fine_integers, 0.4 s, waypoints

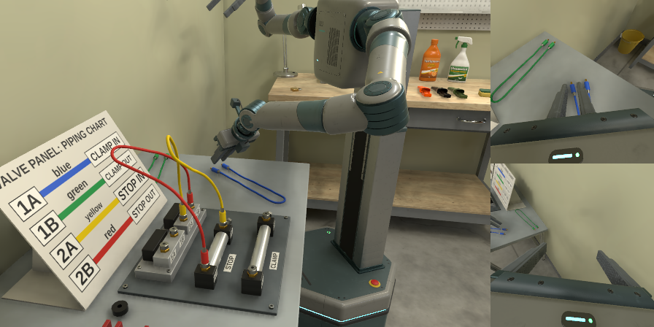R 423 -435 483, 76 14 -64, 30 -94 16, 128. L 578 147 59, 26 -65 -72, -93 -37 0, 24. Base. Camera 839 1250 549, -28 -87 -41, -95 30 0
42267,-43492,48272,27768,5440,13346,12800,57773,14724,5944,21341,-14434,8601,2352,0,0,0

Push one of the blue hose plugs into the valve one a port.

42267,-43487,48279,27752,5440,13355,12800,58395,13145,1954,22336,-13193,9205,2346,-1,0,-3
